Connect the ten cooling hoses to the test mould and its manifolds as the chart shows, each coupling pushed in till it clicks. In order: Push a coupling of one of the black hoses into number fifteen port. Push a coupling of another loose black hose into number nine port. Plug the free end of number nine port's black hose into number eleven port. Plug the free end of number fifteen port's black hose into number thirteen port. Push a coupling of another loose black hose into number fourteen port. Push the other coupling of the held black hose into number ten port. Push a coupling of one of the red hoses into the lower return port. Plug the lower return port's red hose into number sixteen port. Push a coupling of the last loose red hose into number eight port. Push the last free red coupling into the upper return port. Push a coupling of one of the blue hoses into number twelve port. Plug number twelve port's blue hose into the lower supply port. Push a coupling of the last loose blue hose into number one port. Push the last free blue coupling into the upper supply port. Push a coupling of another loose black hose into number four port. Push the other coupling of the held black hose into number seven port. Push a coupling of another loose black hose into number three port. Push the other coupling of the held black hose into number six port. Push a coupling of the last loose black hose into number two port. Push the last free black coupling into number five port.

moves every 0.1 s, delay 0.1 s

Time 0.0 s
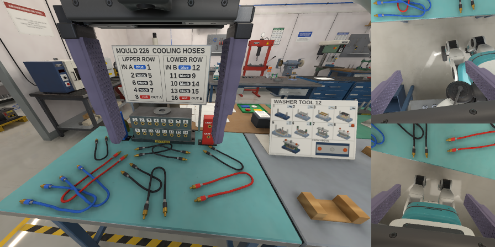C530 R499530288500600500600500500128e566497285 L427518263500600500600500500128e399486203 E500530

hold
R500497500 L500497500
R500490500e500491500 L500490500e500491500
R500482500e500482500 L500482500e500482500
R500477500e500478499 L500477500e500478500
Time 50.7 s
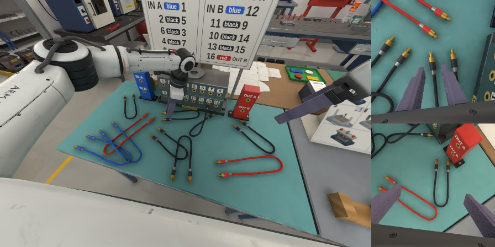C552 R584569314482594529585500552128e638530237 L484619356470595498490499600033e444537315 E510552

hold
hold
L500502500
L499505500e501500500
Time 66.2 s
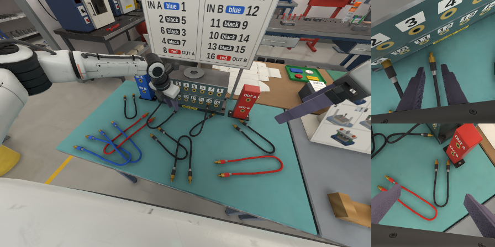C552 R584569314482594529585500552128e638530237 L490619368516596524582500443033e419536310 E510552

hold
hold
L500502501
L500505502
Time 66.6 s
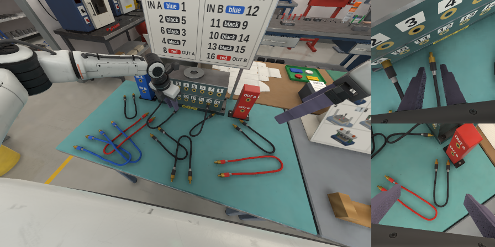C552 R584569314482594529585500552128e638530237 L490620368516596524582500443030e419536311 E510552

L502510502
L503513503
L503514504
L502514504e506504502
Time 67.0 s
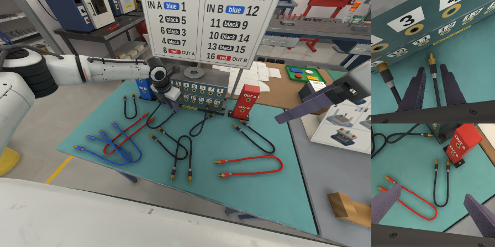C552 R584569314482594529585500552128e638530237 L491625369516596524582500443030e421539311 E510552

L501511503
L501505502
L501503501
L500504501
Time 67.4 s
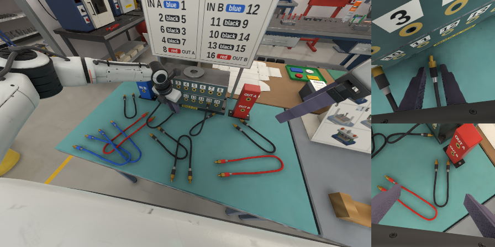C552 R584568314482594529585500552128e638530237 L491627370516596524582500443030e423539312 E510552

L500503501
L500502501
L500501500
hold
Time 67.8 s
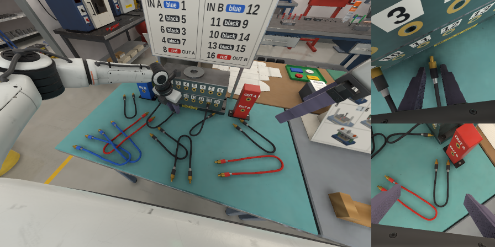C552 R584568314482594529585500552128e638530237 L491628370516596524582500443030e423540312 E510552

hold
L500500500500499500470
hold
L500500500500500500500
hold
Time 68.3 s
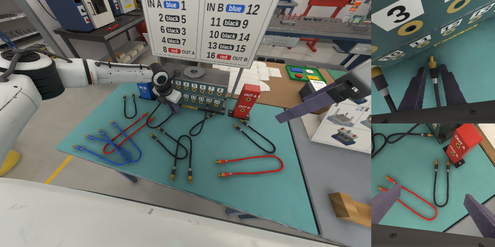C552 R584568314482594529585500552128e638530237 L491628370516596524583500444030e423540312 E510552

hold
hold
hold
hold
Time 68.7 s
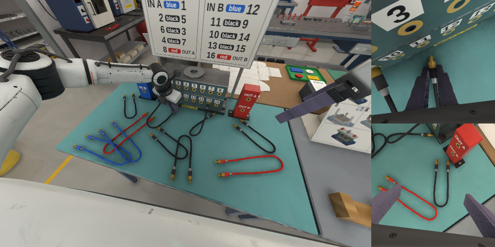C552 R584568314482594529585500552128e638530237 L491628370516596524583500444015e423540312 E510552

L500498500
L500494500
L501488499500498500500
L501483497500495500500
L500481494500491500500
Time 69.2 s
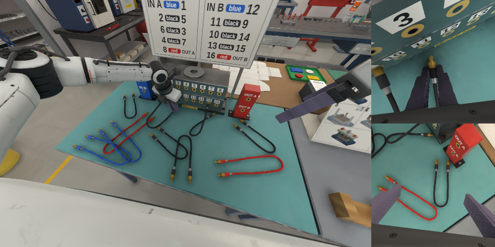C552 R584568314482594529585500552128e638530237 L492625370516596525584500446015e422538312 E510552

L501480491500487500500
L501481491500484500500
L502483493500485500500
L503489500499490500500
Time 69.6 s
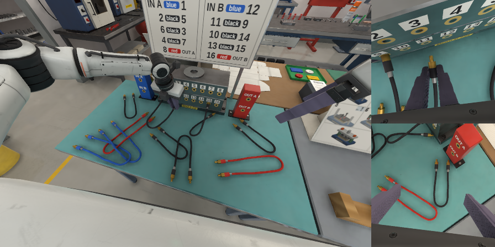C552 R584568314482594529585500552128e638530237 L492616366511595528593500464017e422532311 E510552

L504494507499494500500e511494503
L503498508
L502500507
hold
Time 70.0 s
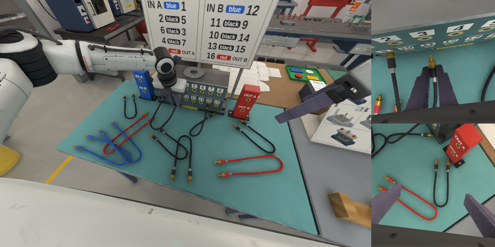C552 R584568314482594529585500552128e638530237 L493615369508596528596500472015e425532312 E510552

hold
L500500500
hold
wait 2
L500500500499499501500
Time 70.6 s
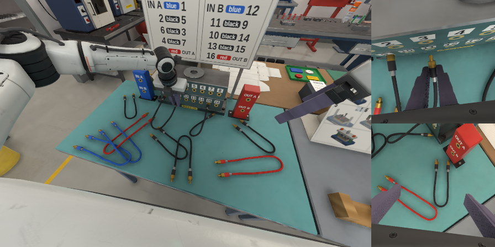C552 R584568314482594529585500552128e638530237 L493615369509596528596500471015e426532312 E510552

L500499501498499501500
L501499502497500501500
L501499502497500501500
L501499502496500501500
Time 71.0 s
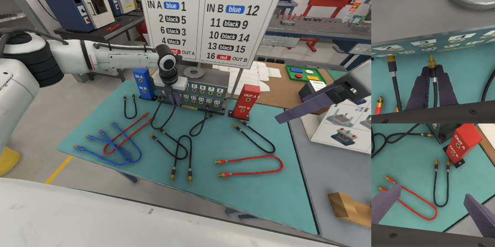C552 R584568314482594529585500552128e638530237 L494614370507597524596500472015e428532313 E510552

L501499503496500502500
L501499502496500502500
L501499502497500501500
L500499501498500500500
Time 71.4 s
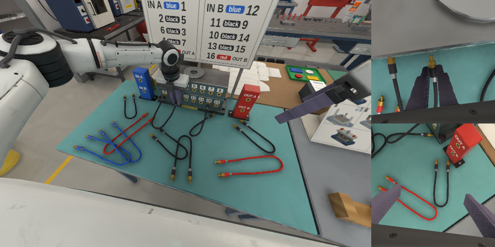C552 R584568314482594529585500552128e638530237 L494614371505598518596501472015e433533314 E510552

L500500501499500500500
L500500501
L501500501
L501499502
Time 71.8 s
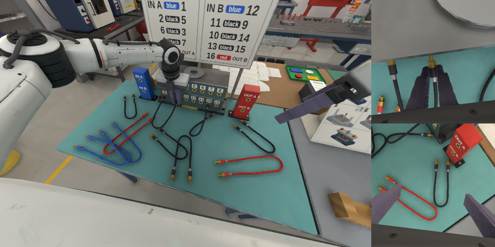C552 R584568314482594529585500552128e638530237 L494614371505598517596500472015e433533314 E510552

L501500502
L500500502
L500500503
hold
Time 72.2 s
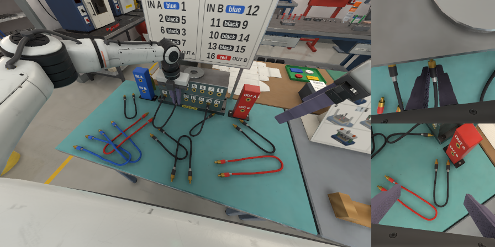C552 R584568314482594529585500552128e638530237 L494614372505598517596500472015e434534314 E510552

L501500502
L501499503
L501499503
L500499503
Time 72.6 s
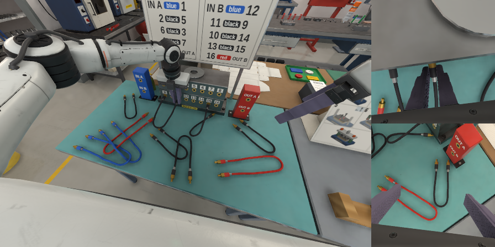C552 R584568314482594529585500552128e638530237 L494614373504599516596500472015e435534314 E510552

L500499503
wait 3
L500499503
L501499504
L501499505
L501499505
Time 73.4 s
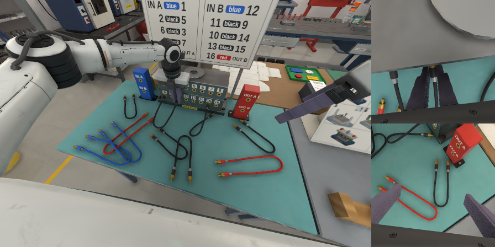C552 R584568314482594529585500552128e638530237 L495614374504599516596500472015e436534315 E510552

L501499504
L501499505
L501499506
L502499507
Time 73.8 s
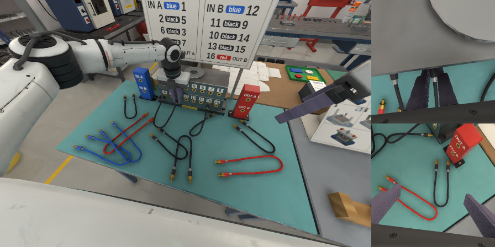C552 R584568314482594529585500552128e638530237 L495614374504599516596500472015e437535315 E510552

L502499507
L502499508
L503499508
L503499509
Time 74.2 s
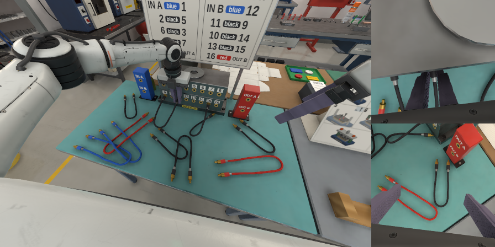C552 R584568314482594529585500552128e638530237 L495614375504599515596501472015e438535315 E510552

L503500510
L503499510
L502499508
hold
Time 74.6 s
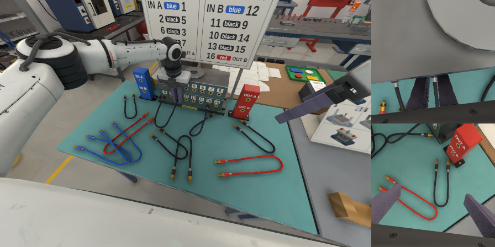C552 R584568314482594529585500552128e638530237 L495614375504599515596501472015e439535315 E510552

hold
hold
L501499504
L500499500
L500499498
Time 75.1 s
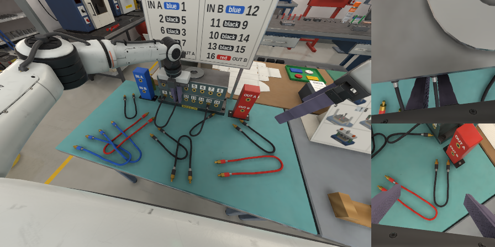C552 R584568314482594529585500552128e638530237 L495614375504599516596501472015e437535314 E510552

L499499497
L499499496
hold
hold
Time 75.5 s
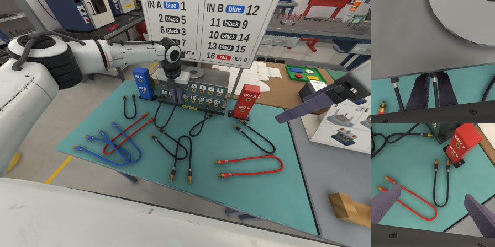C552 R584568314482594529585500552128e638530236 L495614375505598518596500472015e436534314 E510552

L500498498499500500515
L500498499499500500510
L500498500
hold
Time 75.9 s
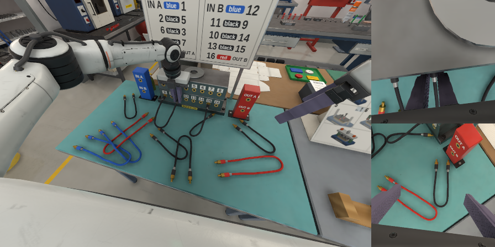C552 R584568314482594529585500552128e638530237 L495614375505598517596500472015e437535314 E510552

hold
hold
hold
hold
hold
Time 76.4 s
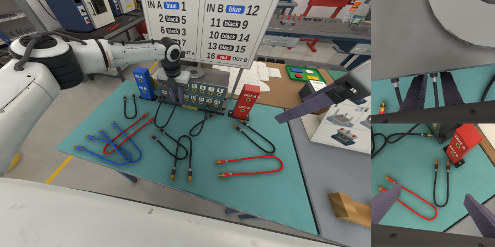C552 R584568314482594529585500552128e638530237 L495613375505598517596500472025e437535314 E510552

hold
hold
L500496498
L500491497
L500483496500501500500e497488499
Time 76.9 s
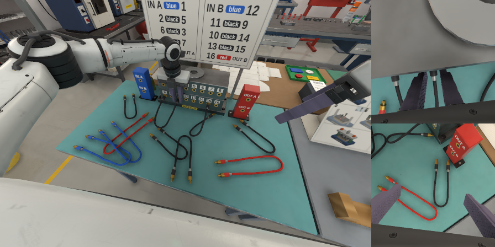C552 R584568314482594529585500552128e638530237 L495612374505598517596500472025e436534314 E510552

L502479492500503500500
L507483484501507500500
L513491475502511500500
L518498469503514499500
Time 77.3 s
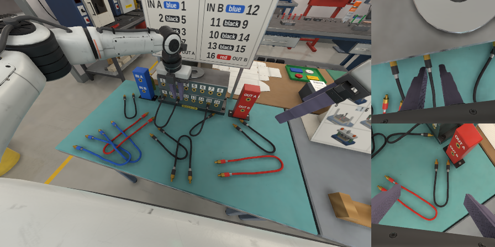C552 R584568314482594529585500552128e638530237 L498605367507598518593501462025e432528313 E510552

L520501467503516498503
L521503467502517498500
L520504468502517498500e495498499
L521505467502517498500
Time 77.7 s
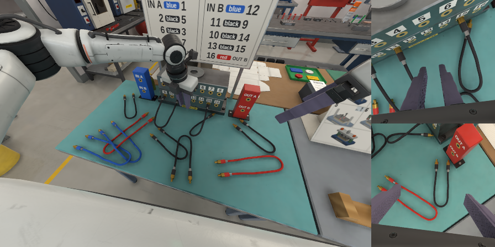C552 R584568314482594529585500552128e638530237 L507606353514597520580501441025e428528313 E510552

L521507469502516498497
L519514477501512498500
L516521488501508498500
L512530498500505499500
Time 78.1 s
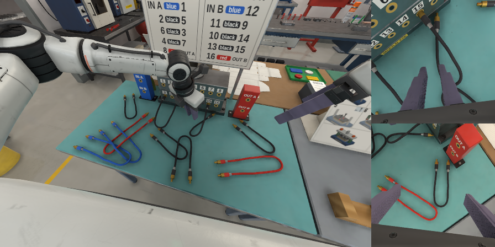C552 R584569314482594529585500552128e638530237 L515612343521596520568501427022e430531313 E510552

L510534504e512516503
L508532506
L506526506
L504518504
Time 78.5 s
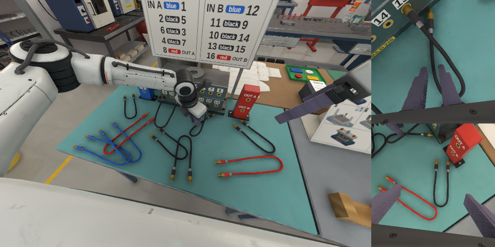C552 R584568314482594529585500552128e638530237 L519626345521596519566500425022e435538314 E510552

L503511502
L501506501
hold
L500500500
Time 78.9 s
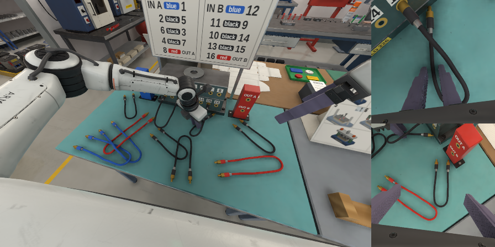C552 R584568314482594529585500552128e638530237 L519629346521596519567500425022e436540314 E510552

hold
hold
hold
L500500500500500500486
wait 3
L500500500500500500497
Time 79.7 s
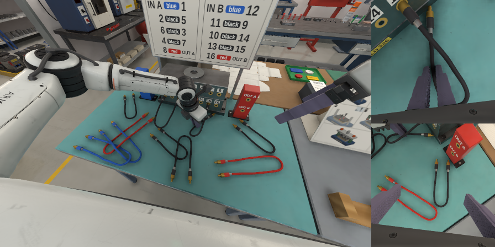C552 R584568314482594529585500552128e638530237 L519629346521596519567500425007e436540314 E510552

hold
hold
hold
L499499499500499500500
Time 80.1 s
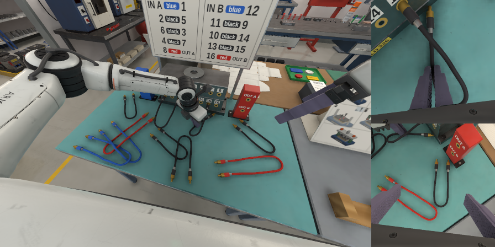C552 R584568314482594529585500552128e638530237 L519629346521596519567500425007e436540314 E510552

L497499498500497500500
L494498498500493500500
L492497497500491500500
L491496497501489500500
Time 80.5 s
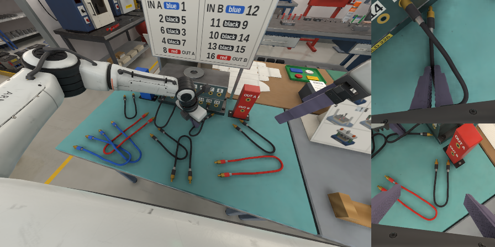C552 R584568314482594529585500552128e638530237 L518628345520596521572500430007e435539314 E510552

L490496496500488500500
L489497496500487500500e496494500
L489498497500487500500
L489500498500487500500
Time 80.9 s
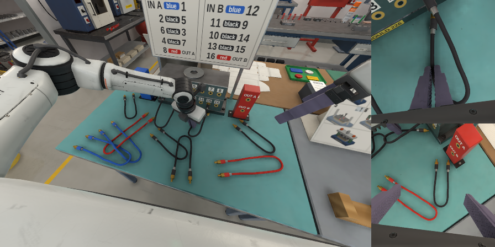C552 R584569314482594529585500552128e638530237 L513627343516596525584500445007e433538314 E510552

L489502498500487500500
L489503498500488501500
L490503498499488501500
L491503499500489500500
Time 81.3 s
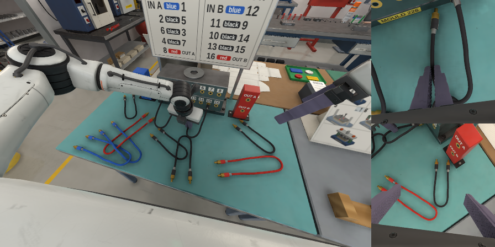C552 R584569314482594529585500552128e638530237 L509628342511596527593501462007e431538314 E510552

L492504500500490500500
L494503499500493500500
L497502499500496500500
hold
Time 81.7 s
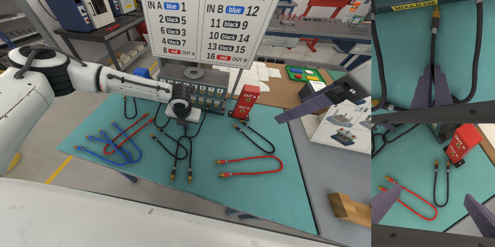C552 R584569314482594529585500552128e638530237 L506629342507596528597500474007e431539314 E510552

hold
hold
hold
hold
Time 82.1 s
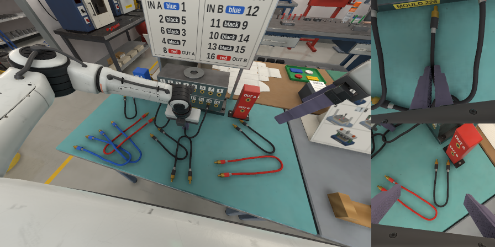C552 R584569314482594529585500552128e638530237 L505629342507596528597500475007e431539314 E510552

L500500500500500500523
hold
hold
hold
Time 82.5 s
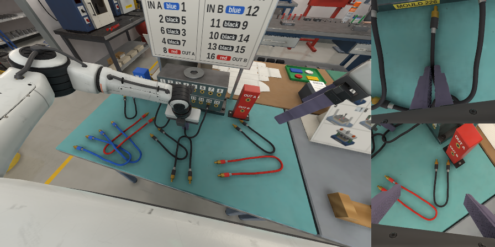C552 R584569314482594529585500552128e638530237 L505629342507596528597500475011e431539314 E510552

hold
hold
hold
hold
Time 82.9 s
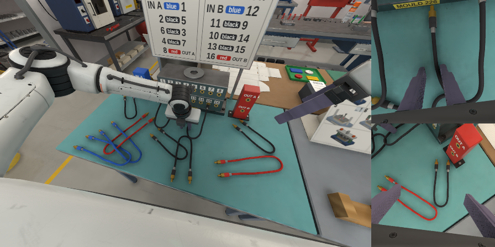C552 R584569314482594529585500552128e638530237 L506629342507596528597500475030e431539314 E510552

hold
hold
hold
hold
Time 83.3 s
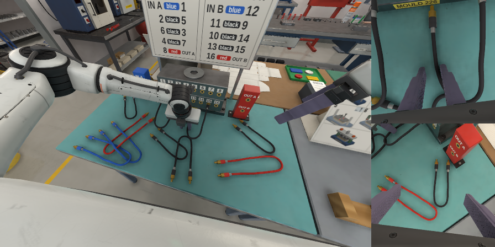C552 R584569314482594529585500552128e638530237 L506629342507596528597500475030e431539314 E510552

hold
hold
hold
L500497502
L501494503e501494501
